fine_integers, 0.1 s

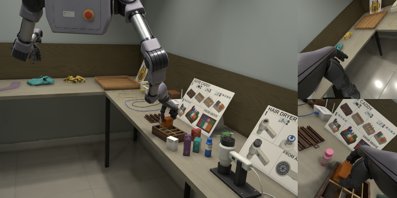R 150 -473 93, 3 5 -100, 52 -85 -3, 47, tips 15 14 124, 23 76 125, 5 76 125, -12 42 56, -28 39 51. L 592 425 327, 0 0 -100, -100 0 0, 96, tips 15 12 123, 26 -105 124, 5 -106 125, -16 -106 122, -40 -102 103. Base. Camera -1449 -273 668, 96 -5 -28, -4 -100 5
15013,-47255,9331,-29813,-8406,-625,4668,1472,1399,12431,2308,7563,12505,500,7572,12513,-1168,4193,5634,-2759,3947,5138,59241,42530,32690,-22210,22203,7,9600,1501,1198,12309,2592,-10543,12444,500,-10620,12530,-1612,-10634,12168,-3972,-10203,10318,0,0,0

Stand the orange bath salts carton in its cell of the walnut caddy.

15140,-46926,7729,-30123,-8483,-330,3187,1819,5144,11404,2121,5698,12086,500,5788,11910,-1144,4114,5686,-2736,3954,5132,59258,42485,32651,-22217,22207,2,9600,1501,1198,12309,2592,-10543,12444,500,-10620,12530,-1612,-10634,12168,-3972,-10203,10318,-11,-10,0
